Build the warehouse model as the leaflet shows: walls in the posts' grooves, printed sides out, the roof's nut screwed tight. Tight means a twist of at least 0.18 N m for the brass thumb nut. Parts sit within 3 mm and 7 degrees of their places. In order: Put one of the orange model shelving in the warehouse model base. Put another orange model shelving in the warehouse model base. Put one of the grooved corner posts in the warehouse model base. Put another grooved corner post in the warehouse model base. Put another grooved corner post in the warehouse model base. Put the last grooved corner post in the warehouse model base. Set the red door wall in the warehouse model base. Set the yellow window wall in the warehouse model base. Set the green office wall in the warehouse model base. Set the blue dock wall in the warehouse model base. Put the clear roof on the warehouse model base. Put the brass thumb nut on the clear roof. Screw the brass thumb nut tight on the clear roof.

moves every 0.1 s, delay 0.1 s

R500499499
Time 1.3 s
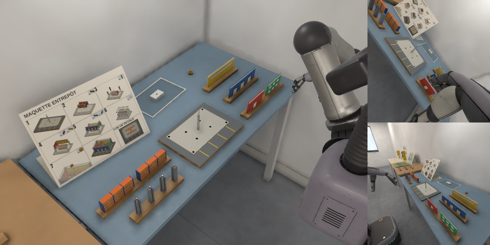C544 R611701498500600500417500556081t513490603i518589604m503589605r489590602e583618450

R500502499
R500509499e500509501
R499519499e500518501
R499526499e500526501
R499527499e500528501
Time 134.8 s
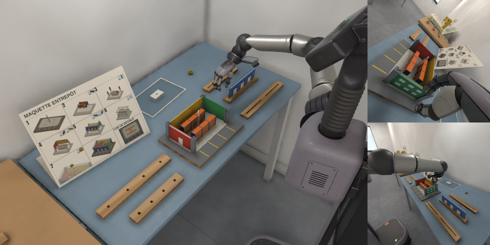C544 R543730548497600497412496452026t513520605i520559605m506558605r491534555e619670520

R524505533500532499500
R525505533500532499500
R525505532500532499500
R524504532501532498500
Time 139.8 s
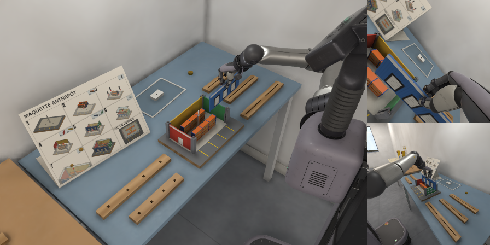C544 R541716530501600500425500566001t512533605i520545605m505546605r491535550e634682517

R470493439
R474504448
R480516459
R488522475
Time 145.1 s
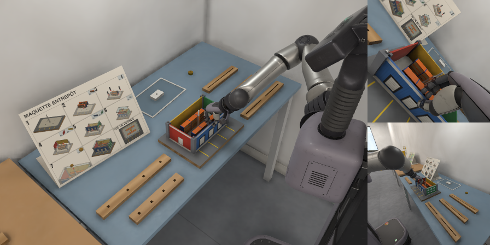C544 R528742505498600501426498567014t512526605i520553606m505553606r491534550e609668520

R501463499r500500503
R501463498r500500502
R501467498
R500478498
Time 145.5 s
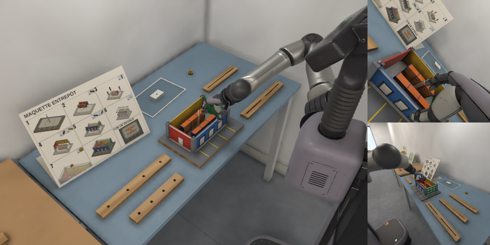C544 R528731505498600501426497567056t512505605i520574606m505574606r491534555e613666520

hold
hold
hold
hold
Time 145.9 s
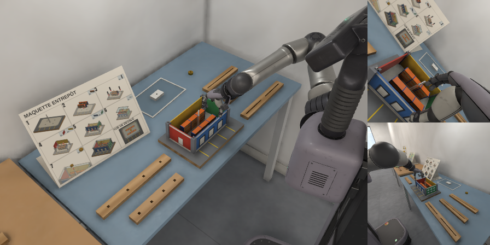C544 R528726505498600501426498567058t512504605i520575606m505575606r491534555e615665520

hold
hold
hold
R499500500
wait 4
B501497501
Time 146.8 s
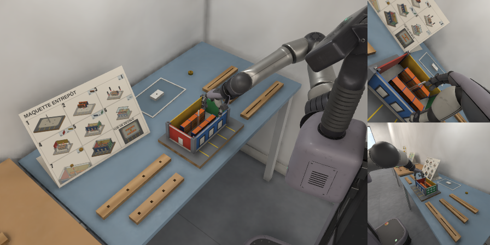C544 R528726505498600501426498567058t512504605i520575606m505575606r491534555e614665520

B504490503
B508478505
B513467508
B517456511
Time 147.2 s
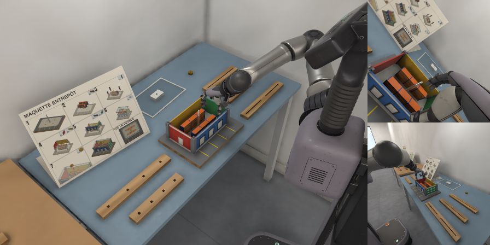C544 R528725510498600502425497566058t512504605i520575606m505575606r491534555e614665524

B520448513
B522442515
B523439516
R500500499 B524438516
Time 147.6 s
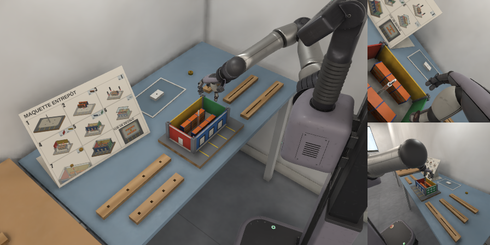C544 R525726534498600501422497563058t512504605i520575606m505575606r491534555e610665553

B524439516
B523442515
B520447513
B517454511
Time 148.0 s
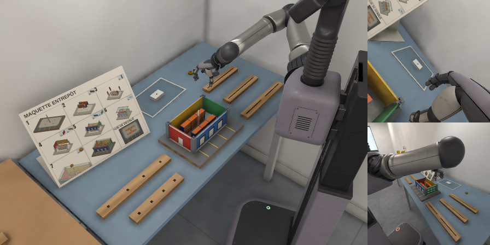C544 R521726554498600501420498559058t512504605i520575606m505575606r491534555e606665574

B514463510
B510474507
B505486504
hold
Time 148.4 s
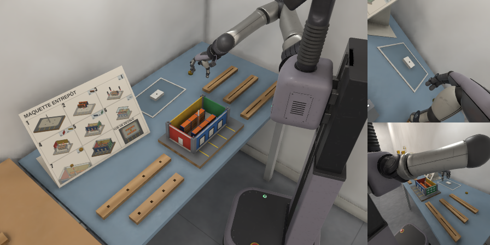C544 R519726568498600501418498557058t512504605i520575606m505575606r491534555e602665591

hold
hold
hold
hold
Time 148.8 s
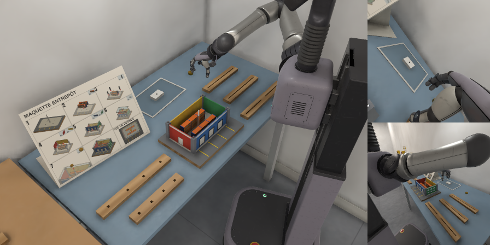C544 R519726567498600501418497557058t512504605i520575606m505575606r491534555e602665592

R490505501
R478510502
R463518504500501499500
R452524506
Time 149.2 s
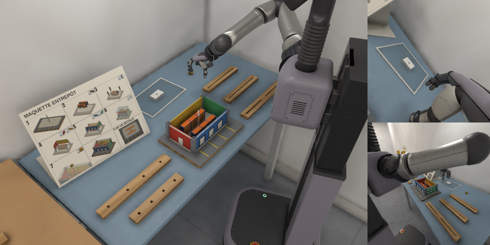C544 R515728568498600501418498557058t512504605i520575606m505575606r491534555e600664591

R446528506
R443530506499501500500
R442530506
R442529506499501500500e446516477
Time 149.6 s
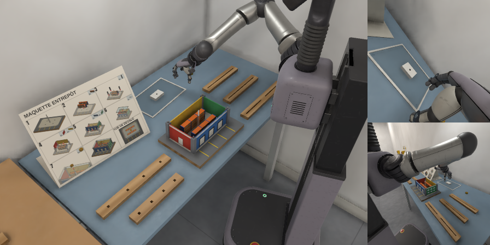C544 R497737570499600500419499559058t512504605i520575606m505575606r491534555e581661587

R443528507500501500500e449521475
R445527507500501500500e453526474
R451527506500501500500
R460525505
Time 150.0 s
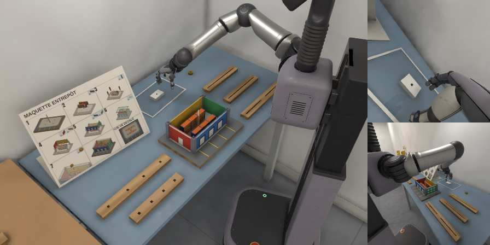C544 R478747573501600500420501560058t512504605i520575606m505575606r491534555e564666579

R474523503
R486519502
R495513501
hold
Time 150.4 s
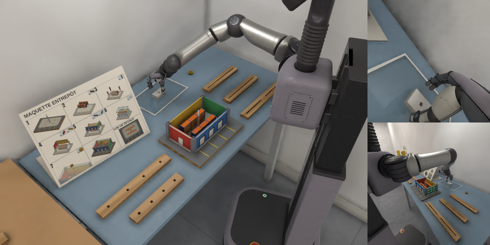C544 R470755574501600499420501560058t512504605i520575606m505575606r491534555e555674572

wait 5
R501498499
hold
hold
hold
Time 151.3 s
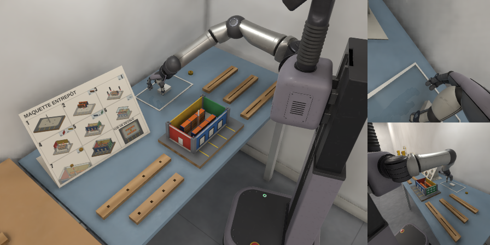C544 R470756574500600500420500560058t512504605i520575606m505575606r491534555e554675571

R507499506500501500500
R513499513500502500500
R518499521500503500500
R519498522
R517499520500502500500
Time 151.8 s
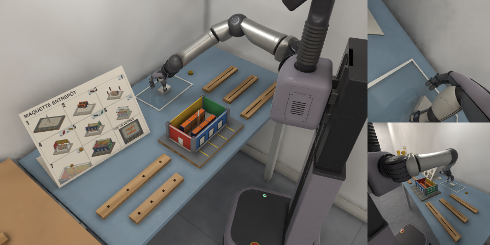C544 R473756578500600499421501561058t512504605i520575606m505575606r491534555e557674574

R514499516
R509499509
R505499504500501500500
hold
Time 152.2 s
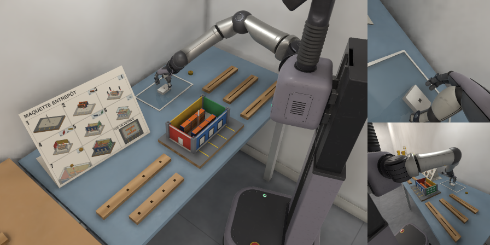C544 R477756584500600499422501563058t512504605i520575606m505575606r491534555e561673577

hold
hold
R500505499501500500500
R499511500
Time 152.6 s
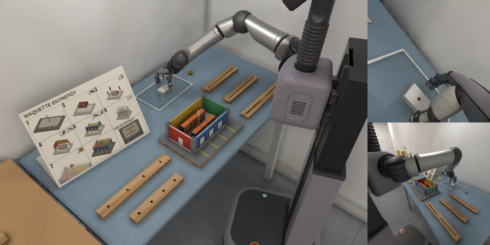C544 R478756585500600499423501563058t512504605i520575606m505575606r491534555e561673578

R500515500
R500514500
R501509499e499508500
Re500507501
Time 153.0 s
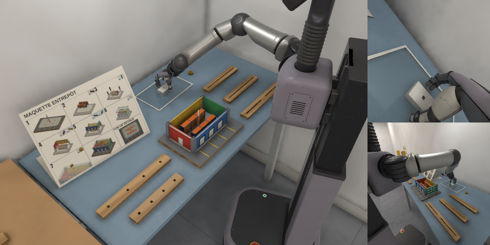C544 R478760585500600500422500563058t512504605i520575606m505575606r491534555e560675577

hold
hold
hold
hold
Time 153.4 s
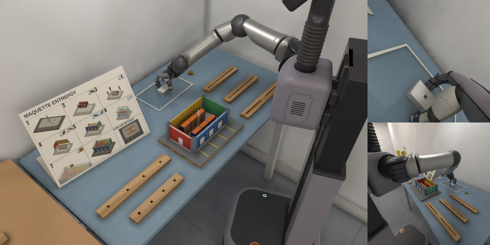C544 R478761585500600500422500563058t512504605i520575606m505575606r491534555e560677577

R500499499t501502500i500497500m500495500
hold
Rt500502500i500497500m500495500
Rt500502500i500497500m500495500
Rt500503500i500496500m500495500
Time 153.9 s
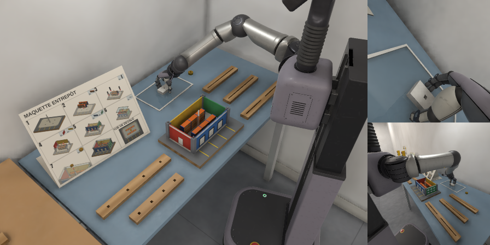C544 R478761585500600500422500563052t513506605i520571606m505570606r491534555e560677577

Rm500495500
Rt500503500i500496500m500494500
Rt500503500i500495500m500494500
Ri500495500m500494500
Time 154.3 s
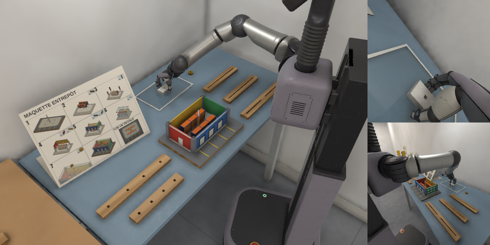C544 R478761585500600500422500563043t513509605i520567606m505563606r491534555e560677577

Rt500504500i500494500m500500499
Rt500504499i500494499
Rt500504500i500493500
Rt500505500i500497500
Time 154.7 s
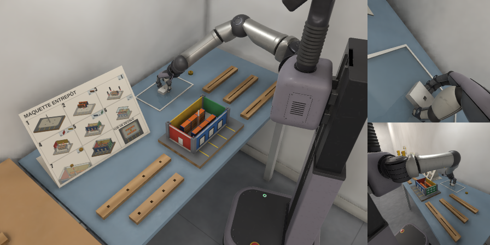C544 R478761585500600500422500563035t513513605i520560605m505562605r491534555e560677577

Rt500503500i500499500m500499500
Rt501509499i499496499m500496500r500500499
Rt501514497i499493498m500494499r500500497
R500497499t501514497m500494498
R500492499t501516497i499490498m500493498r500500498
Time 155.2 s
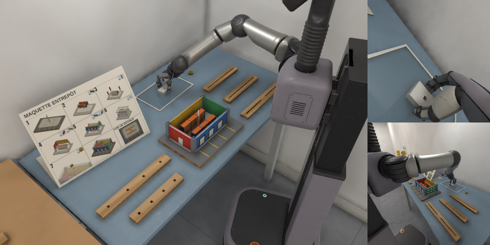C544 R478761585500600500422500563032t513515605i520559606m505560605r491534554e560677577

R501483500t501515497r500500498
R501471500r500500498
R503457498r500500498
R504445495
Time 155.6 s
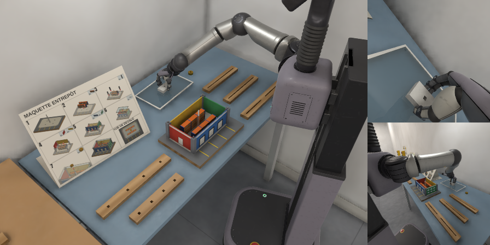C544 R478757585500600500422500563031t513515605i520559606m505559605r491534551e561675578

R509440485r500501498
R516443471e520469507
R524454456e519473506
R530467446500501500500r500501498e515478503
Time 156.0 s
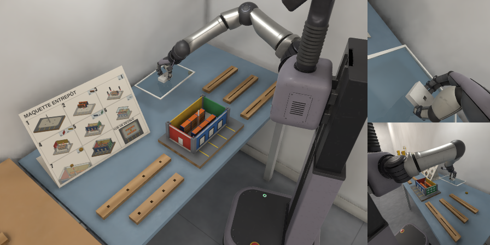C544 R480740581500600500422500563031t513515605i520559606m505559605r491534549e566664580

R533478440e510481500
R534484439e504484496
R534487438500501499500e500485494
R534488437e495486491
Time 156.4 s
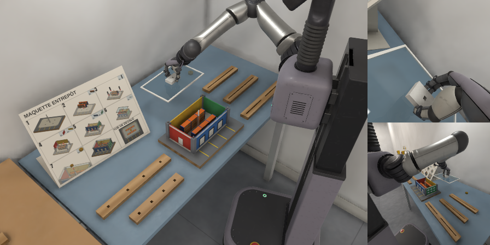C544 R490731563500600500423500564031t513515605i520559606m505559605r491535547e571657580

R535489435
R536490435500501500500
R536490435
R536489435500501500500
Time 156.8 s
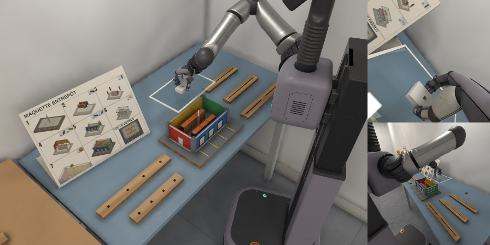C544 R503727540500600500424500565031t513515605i520559606m505559605r491535547e567651575

R534491438e476487471
R531496444500501499500e475492471
R523505458e477499475
R514513474
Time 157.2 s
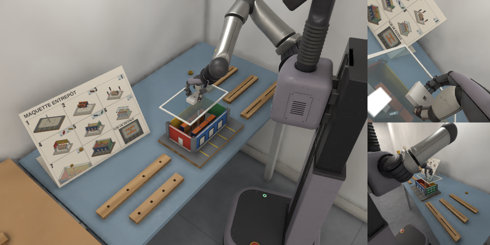C544 R514724520500600500424500565031t513515605i520559606m505559605r491535547e559647565

R506515488
R502510495
hold
hold
